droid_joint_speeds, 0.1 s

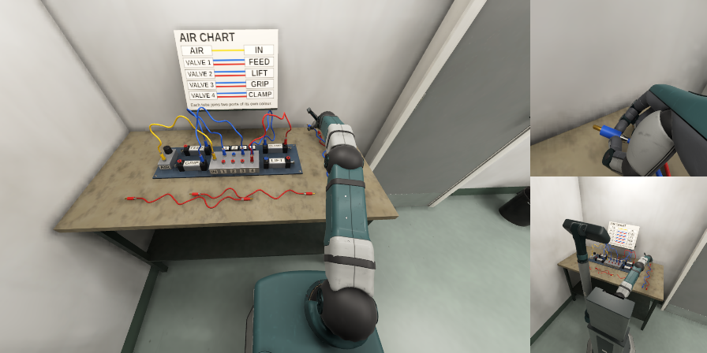R joints 9 63 44 22 52, 897 -97 894, 44 41 -80, 66 -75 -2, 2, tips 18 34 106, 18 56 109, 6 45 62. Torso joints 524. Base. Head 0 49. Camera 18 172 1473, 66 0 -75, -1 -100 0

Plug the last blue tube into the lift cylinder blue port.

[0.02, -0.46, 0.45, 0.06, 0.01, 1.00, 0.000, 0.000, 0.000, 0.000, 0.000, 0.000, 0.000, 0.000, 0.000, 0.000, 0.000, 0.000, 0.00, 0.00, 0.00]
